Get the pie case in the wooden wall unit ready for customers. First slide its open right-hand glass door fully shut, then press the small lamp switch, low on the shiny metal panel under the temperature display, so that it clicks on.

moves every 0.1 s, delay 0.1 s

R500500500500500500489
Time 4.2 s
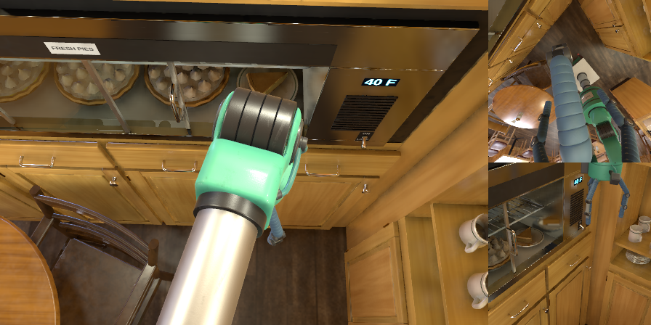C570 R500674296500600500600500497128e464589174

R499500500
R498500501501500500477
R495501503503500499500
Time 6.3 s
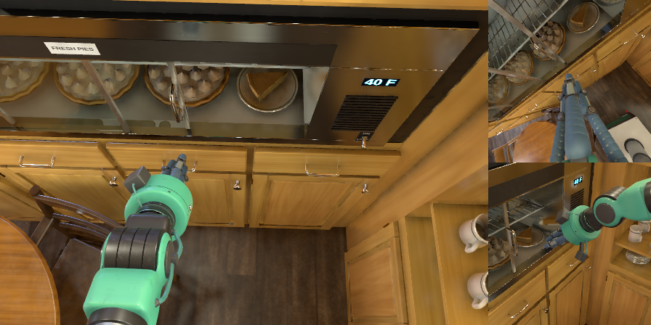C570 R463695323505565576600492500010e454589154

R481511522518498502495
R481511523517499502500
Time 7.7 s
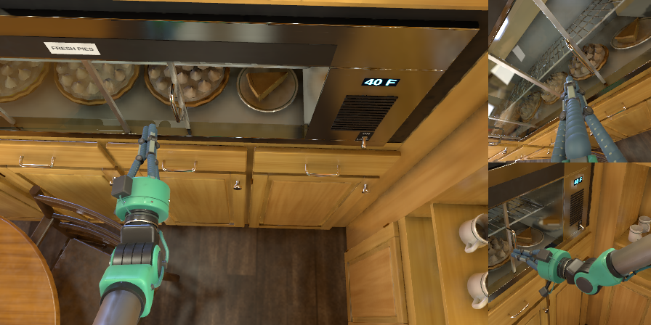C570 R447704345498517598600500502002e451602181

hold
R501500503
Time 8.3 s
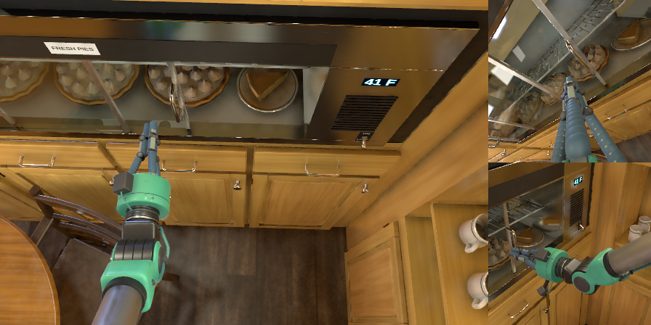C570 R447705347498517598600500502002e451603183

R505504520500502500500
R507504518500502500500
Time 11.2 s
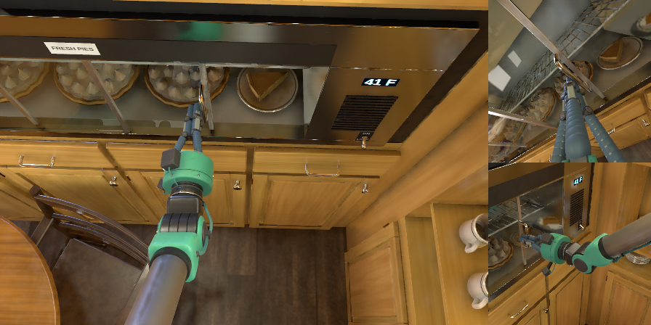C570 R472707359503517598600500497002e459607193

R525500499
R526500499
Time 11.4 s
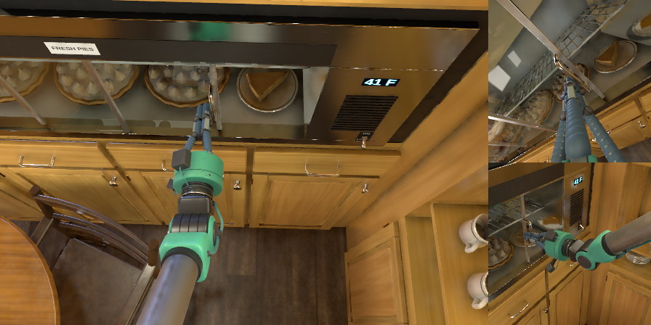C570 R477707359503518598600500497002e461607193

R525501499
R525501499500501500500
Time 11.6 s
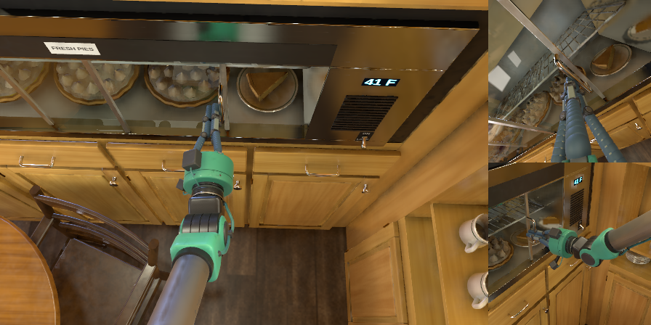C570 R482707359503517598600500497002e463607194

R524501499
R526500499
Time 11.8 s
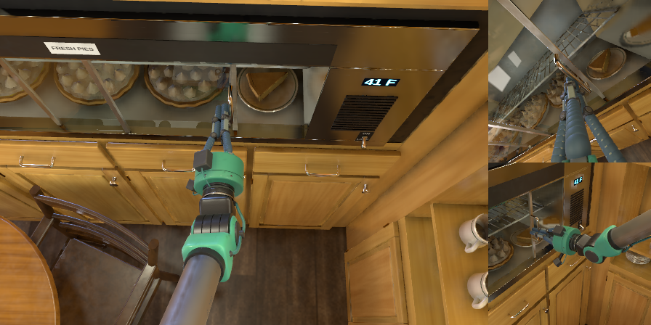C570 R487707359503517598600500497002e465608194

R526500499
R526500499
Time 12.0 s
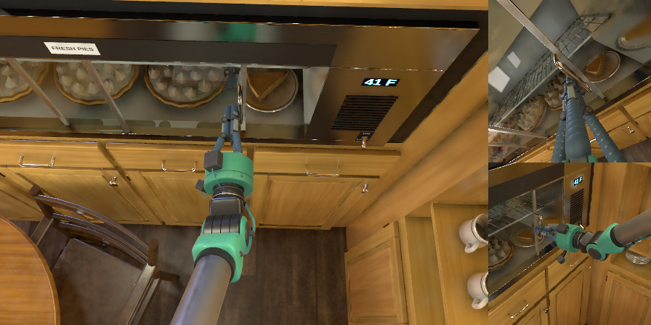C570 R492707358503517598600500497002e467608194

R525500499
R525500499
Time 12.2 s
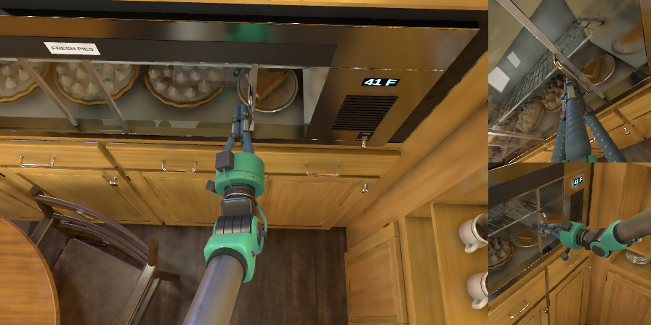C570 R498708358503517598600500497002e470608195

R525499499
R525499498
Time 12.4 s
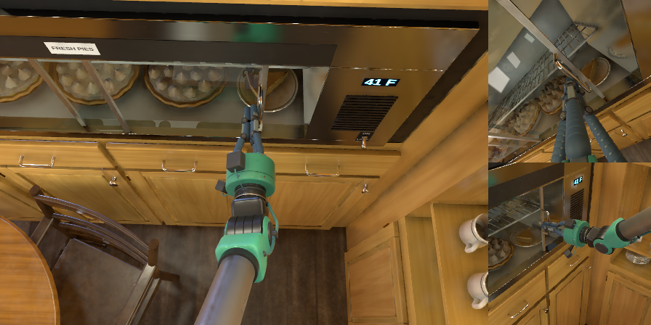C570 R505708358503517598600500497002e473609195

R525499498
R524499498
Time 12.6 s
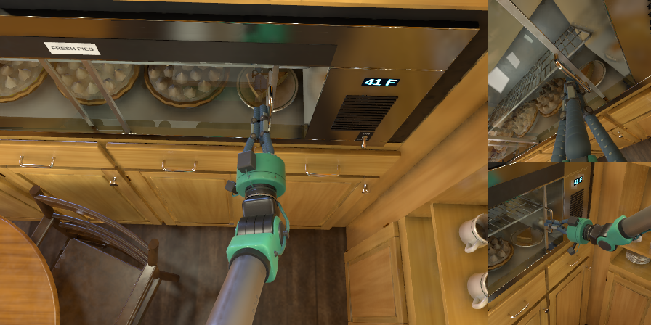C570 R509708358503518598600500497002e474609195

R523499499
R522500499
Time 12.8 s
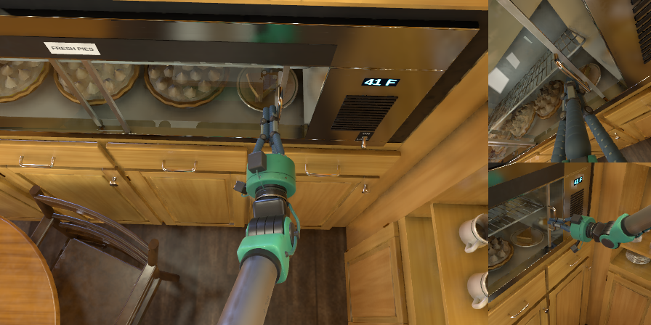C570 R514708358503518598600500497002e476609196

R519500499
R517500499
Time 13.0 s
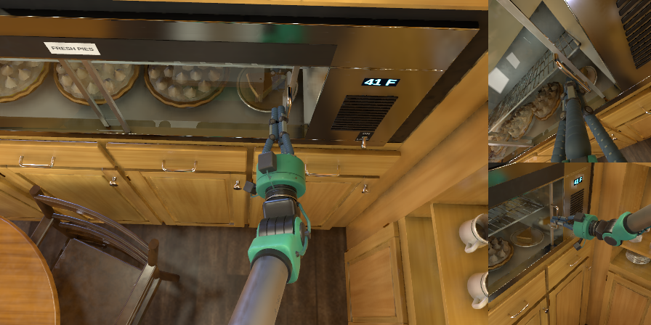C570 R519708357503517598600500497002e480610197

R515500500
R513499500
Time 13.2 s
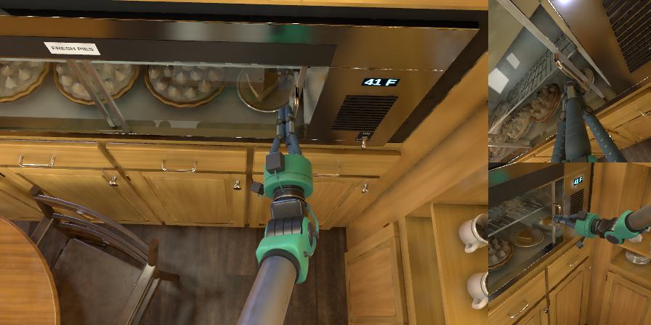C570 R522708357503517598600500497002e480610197

R510499500
R509499500
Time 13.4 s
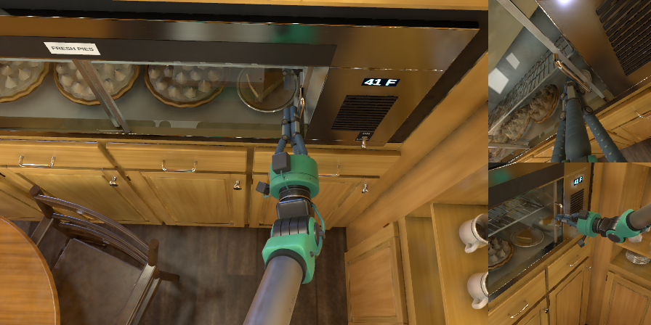C570 R525708357503517598600500497002e482611197

R507499500
R506499500
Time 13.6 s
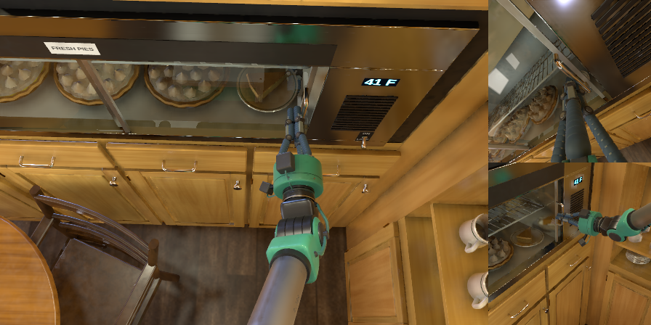C570 R527708357503517598600500497002e482611197

R505499500
R505499500
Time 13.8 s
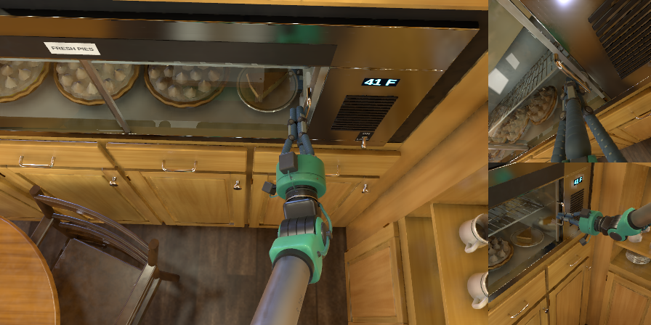C570 R528708357503517598600500497002e483611197

R505499500
R504500500
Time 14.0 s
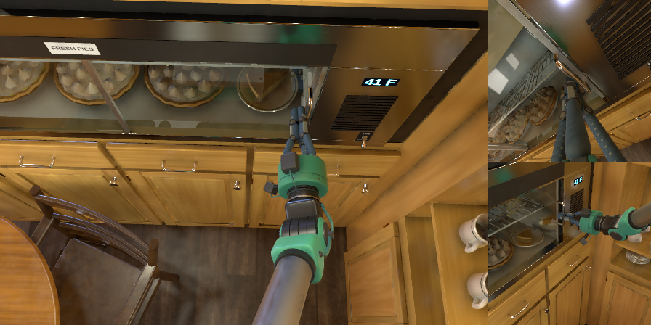C570 R529708357503517598600500497002e483611197

R503500501
hold
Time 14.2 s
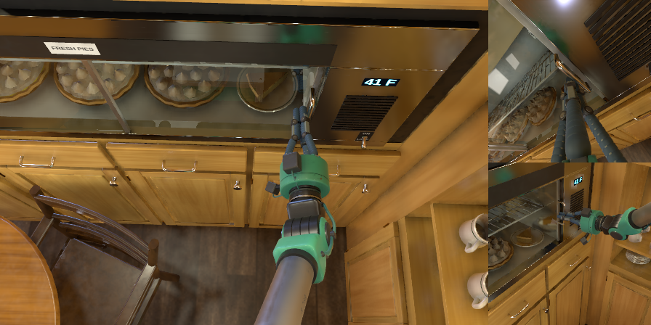C570 R530707357503517598600500497002e484611198

hold
R504500500
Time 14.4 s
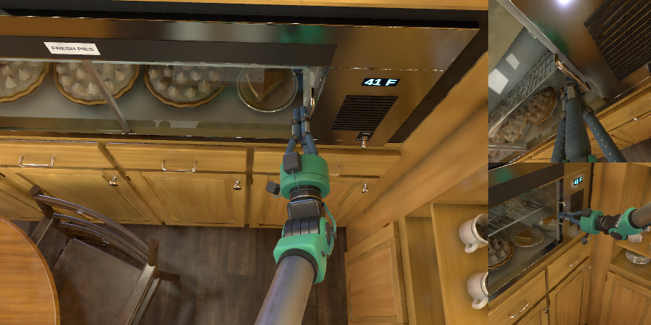C570 R530707357503517598600500497002e484611198

hold
R505500500
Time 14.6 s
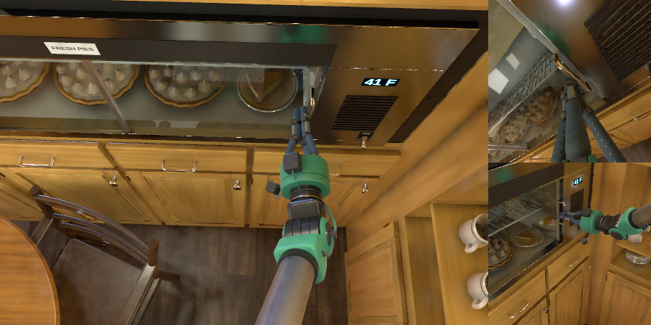C570 R530707357503517598600500497002e484611198

R506500500
R507500500
hold
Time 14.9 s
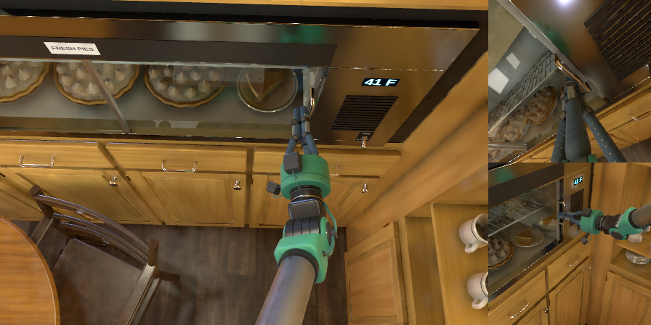C570 R530707357503517598600500497002e484612198

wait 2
R505500499
R503500498
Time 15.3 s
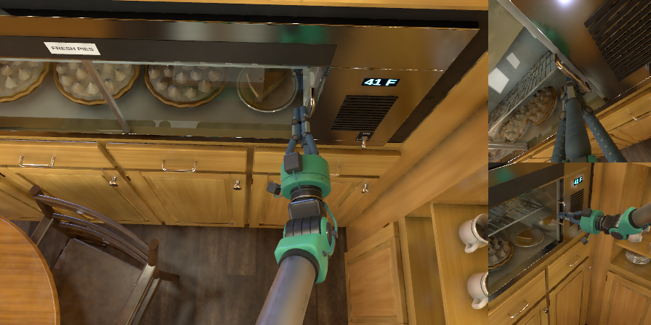C570 R530707357503517598600500497002e484612198

R500500495
R497501490
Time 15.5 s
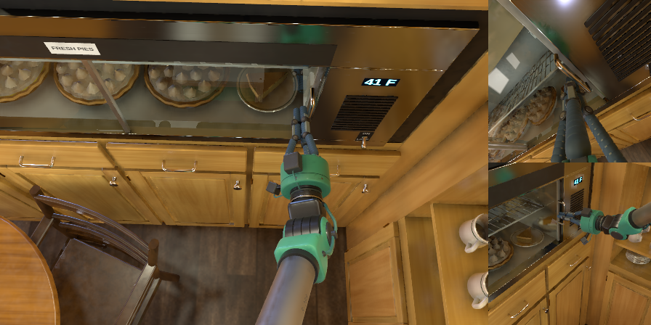C570 R530707357503517598600500497002e484611198

R495502487
R496503485
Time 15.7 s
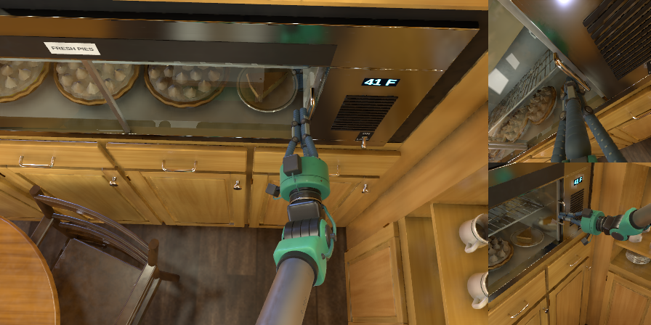C570 R529708354504517598600500496002e483610195

R499507484
R503508481501500501500
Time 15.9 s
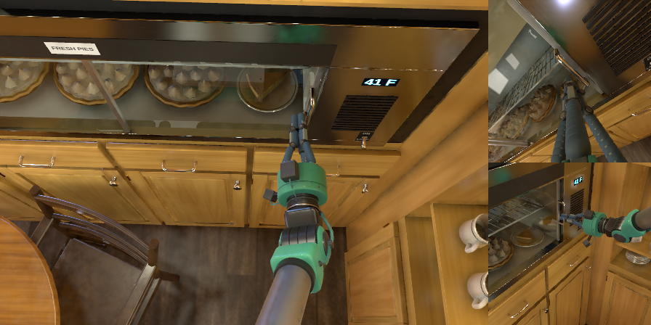C570 R528708352504517598600500496002e483610195

R506511480501501502500
R511514481501502503500
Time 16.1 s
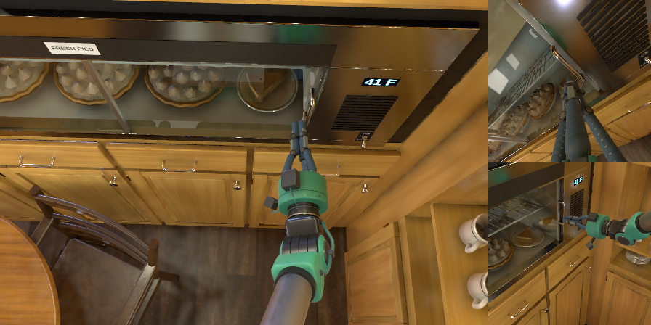C570 R529710348504517598600500496002e483610193

R515517482502502504500
R517520483503503506500
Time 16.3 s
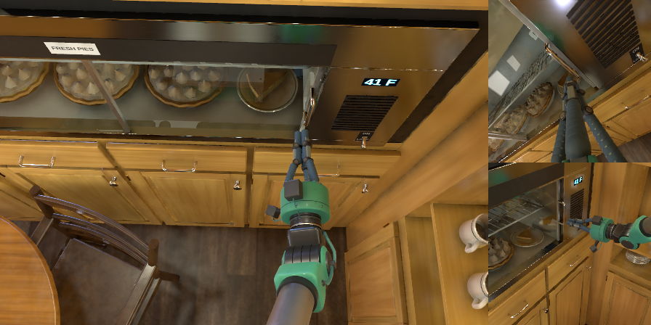C570 R531713344505516599600503495002e484610192

R520522485503504507500
R523523487503505508500
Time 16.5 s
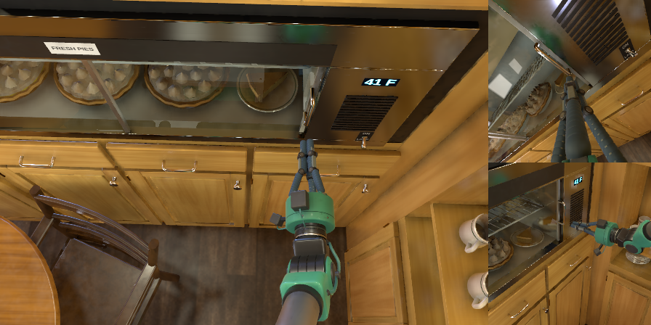C570 R536719339507514599599509492002e488613194

R524525489504505509500
R524524492504505509500
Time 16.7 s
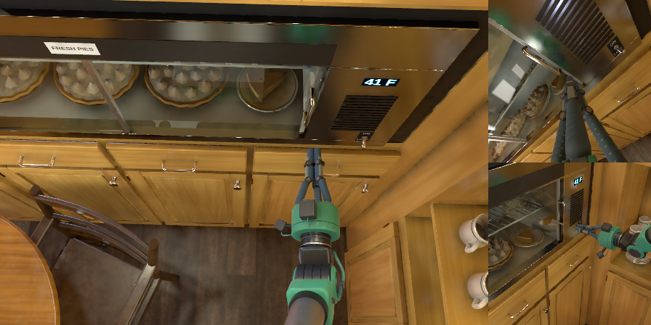C570 R541724337509513599598515489002e492616196

R523523493504506509500
R524522496505506509500
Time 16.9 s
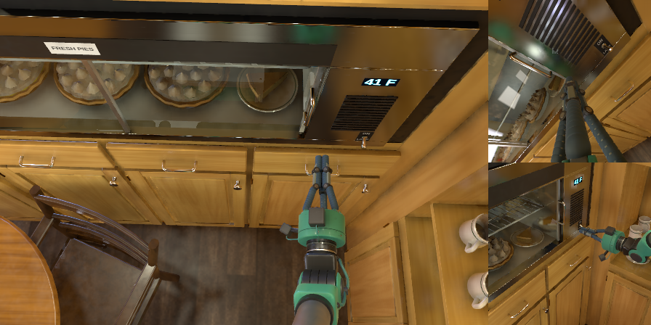C570 R545728335511511599597521487002e494618197

R525523498505506510500
R525522500504506510500
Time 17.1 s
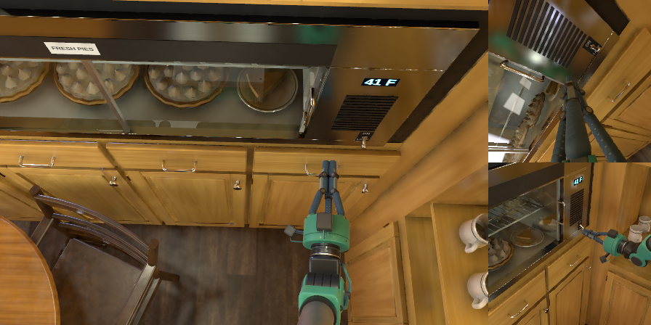C570 R550733334514508599595528484002e497622200

R524522501504506509500
R524522504504505508500
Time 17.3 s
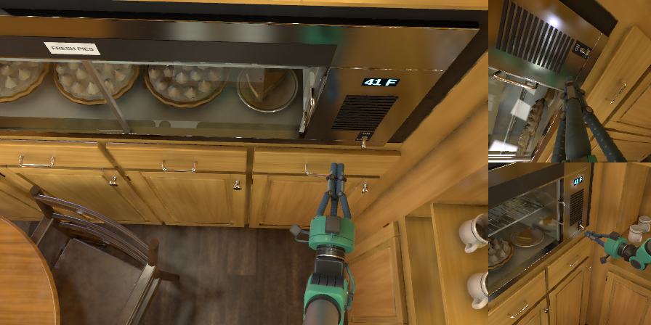C570 R556737334518507598592536481002e501627203

R525522508503505507500
R524519510502504506500
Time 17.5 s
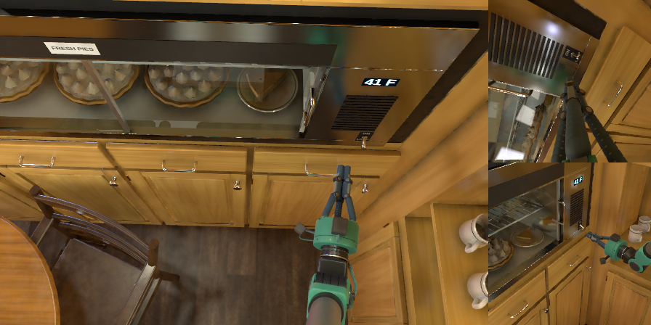C570 R561742335521505598588542479002e505631207

R522516512502503505500
R519513515502502504500
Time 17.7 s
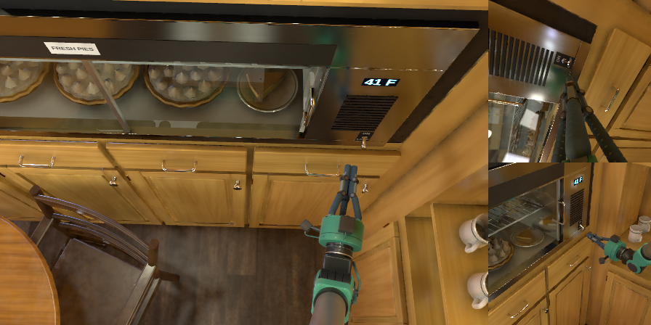C570 R567748338524504597585547477002e509638211

R515509517501502502500
R511505517
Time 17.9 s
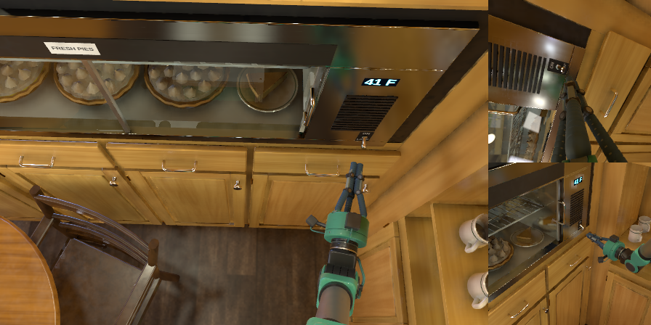C570 R571750341525503597584549477002e511640213

R508504517
R506503516
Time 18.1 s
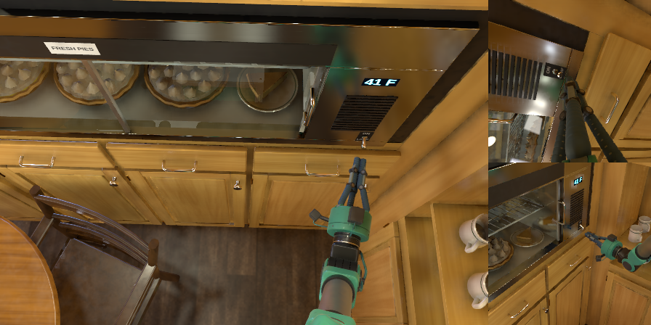C570 R573751344526503597583550476002e512643215

R504501514
R502500510
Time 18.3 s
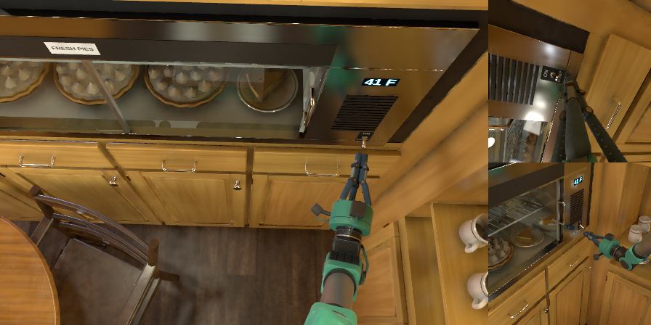C570 R575752348526503597583550476002e512645217

R501499508
R501500506
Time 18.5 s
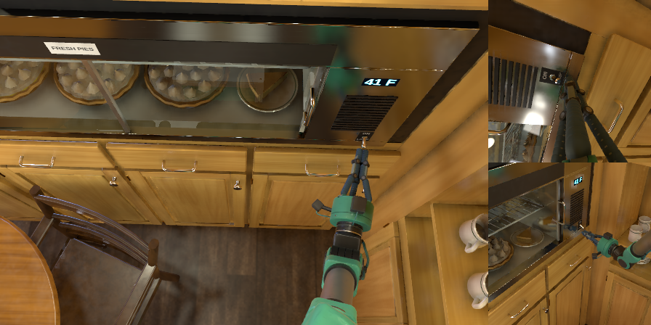C570 R575752351526503597583550476002e512646218

R500500504
hold
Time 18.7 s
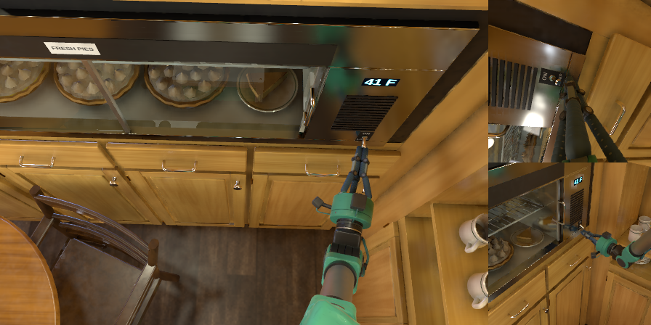C570 R575752352526504597583550476002e512647219

R500499500
hold
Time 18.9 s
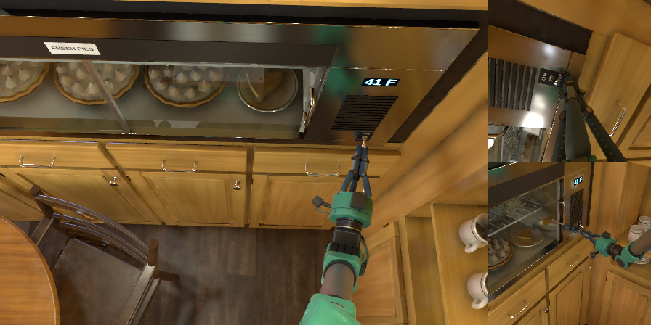C570 R575752353526504597583550476002e512647219

hold
R500498500
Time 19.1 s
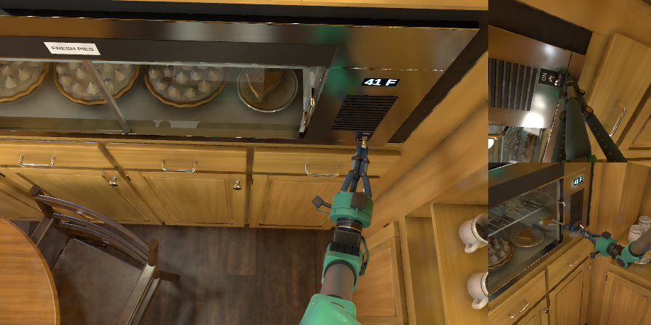C570 R575752352526504597583550476002e512647219

hold
R500497500
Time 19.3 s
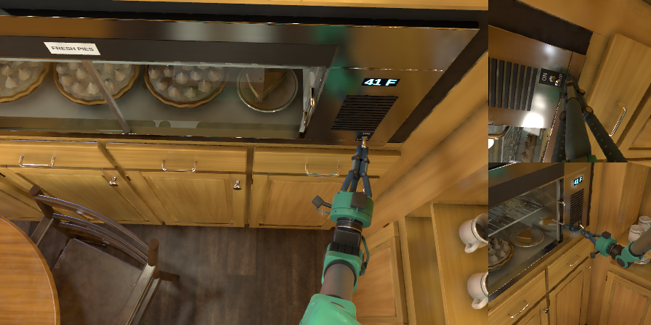C570 R575752353526503597583550476002e512646219

R500495499
R500494500
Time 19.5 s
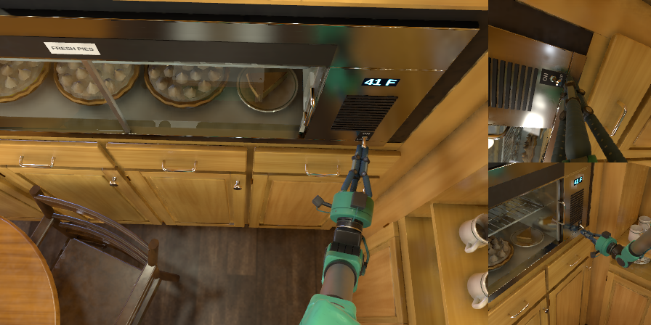C570 R575751352526503597583550476002e512646219

R500493500
R500493501
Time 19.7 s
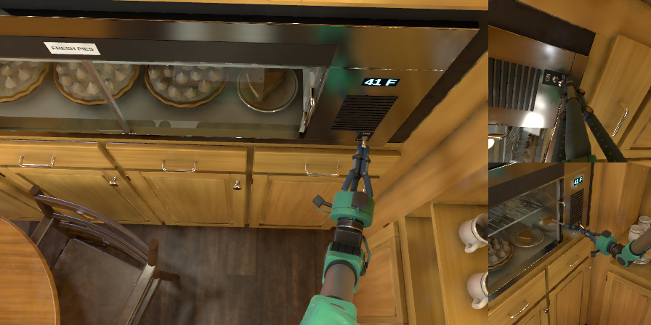C570 R575750352526504597583550476002e512645219

R500491501
R500491501
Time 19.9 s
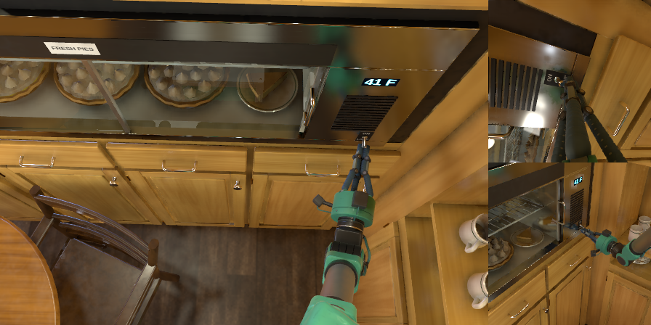C570 R575749352526504597583550476002e512645218

R500492501
R500493500
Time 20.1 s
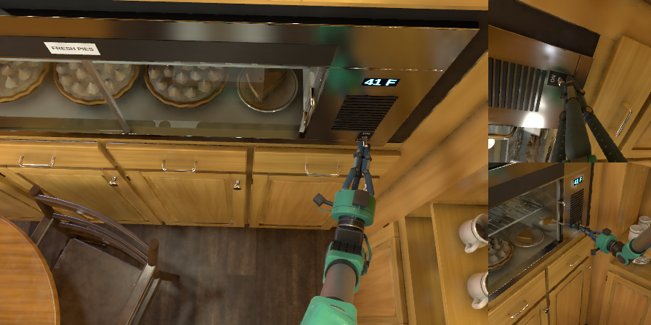C570 R575747353526503597583550476002e511643218

R500495500
R500496501
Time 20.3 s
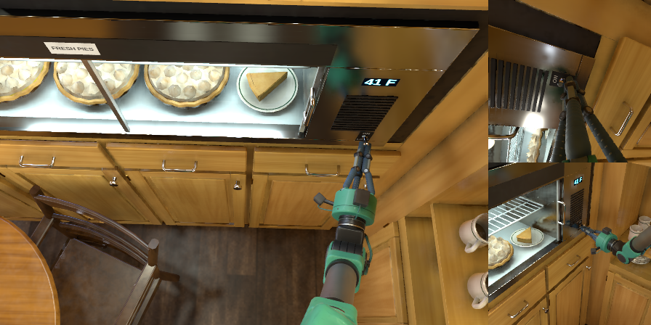C570 R575746352526504597583550476002e511642217

R500497501
hold
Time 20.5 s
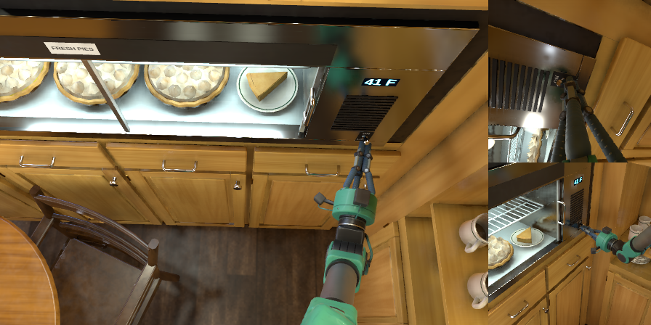C570 R575745353526504597583550476002e511642217

hold
R499497499
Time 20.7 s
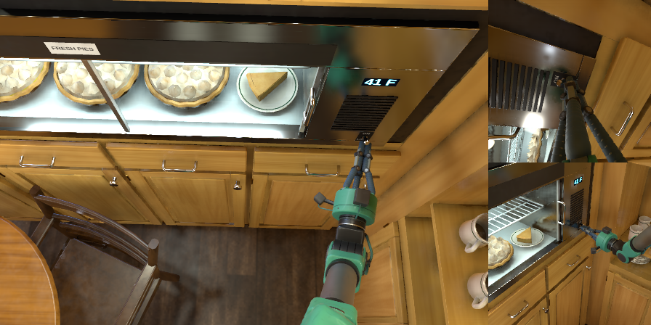C570 R575745353526504597583550476002e510642217

R499497497
R498498494
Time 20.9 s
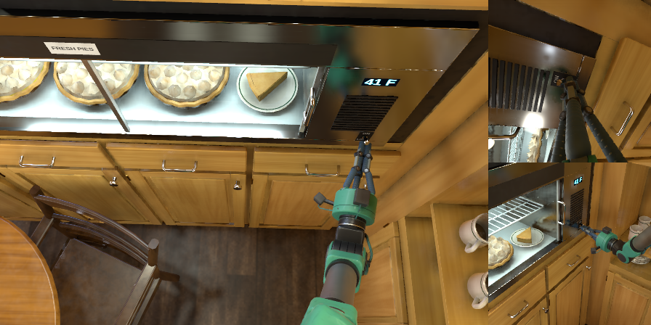C570 R575745352526504597583550476002e510642217

R497498490
R495500485
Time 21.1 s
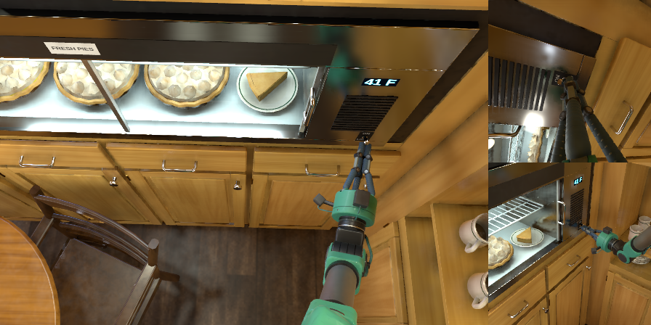C570 R575745351526503597583550476002e510641216

R494501482
R493501480
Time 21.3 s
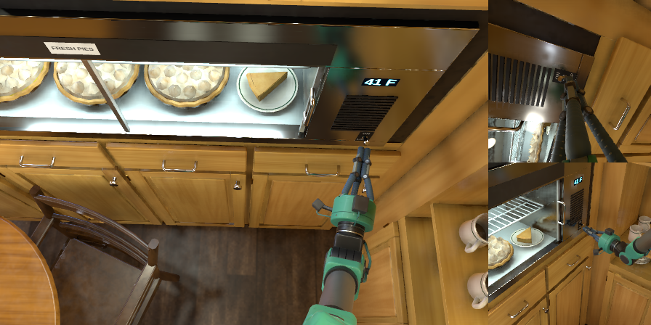C570 R574745347526503597583550476002e510640215

R491500477
R489499475
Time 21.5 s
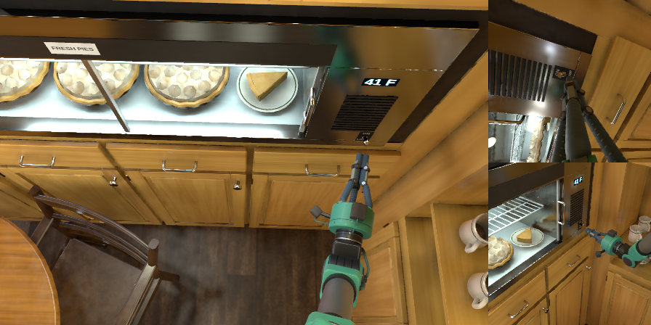C570 R572745341526504597583550476002e509637211

R488499474500500500526
R488498474
